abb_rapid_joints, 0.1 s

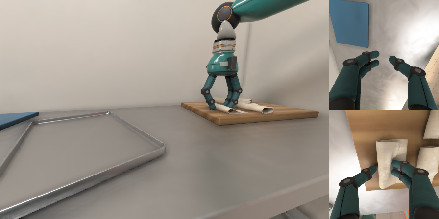R joints 130 85 -105 105 105 -77 138, 505 -312 887, 0 -3 -100, -8 -100 3, 33, tips 0 -26 145, 12 25 147, -12 24 147. L joints 122 107 -78 120 104 -88 44, 442 367 982, 17 1 -99, -98 -6 -17, 21, tips 0 20 145, 12 -19 147, -12 -19 146. Torso joints 379. Base. Head -18 12. Camera 183 -29 955, 93 -30 -21, -31 -95 0
T_ROB_R: MoveAbsJ [130.4,84.8,-105.4,104.9,104.8,-77.4,137.6], vmax, fine, tool0;
T_ROB_R: g_MoveTo 33.2;
T_ROB_R: Set_thumb [0.0,-25.9,145.2];
T_ROB_R: Set_index [11.5,24.7,146.7];
T_ROB_R: Set_middle [-11.5,24.0,146.6];
T_ROB_L: MoveAbsJ [121.5,107.2,-78.2,119.5,104.0,-88.1,44.0], vmax, fine, tool0;
T_ROB_L: g_MoveTo 21.2;
T_ROB_L: Set_thumb [0.0,19.6,145.2];
T_ROB_L: Set_index [11.5,-18.8,146.5];
T_ROB_L: Set_middle [-11.5,-18.6,146.3];
Set_torso [378.6];
Set_base [0.0,0.0,0.0];
Set_head [-17.9,12.0];

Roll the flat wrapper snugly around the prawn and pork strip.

T_ROB_R: MoveAbsJ [130.2,85.0,-105.2,104.5,105.3,-77.2,136.8], vmax, fine, tool0;
T_ROB_R: g_MoveTo 25.7;
T_ROB_R: Set_thumb [0.0,-21.8,145.2];
T_ROB_R: Set_index [11.5,19.7,146.6];
T_ROB_R: Set_middle [-11.5,19.6,146.6];
T_ROB_L: g_MoveTo 21.3;
T_ROB_L: Set_thumb [0.0,19.6,145.3];
T_ROB_L: Set_index [11.5,-19.1,146.8];
Set_base [0.1,-0.1,0.0];
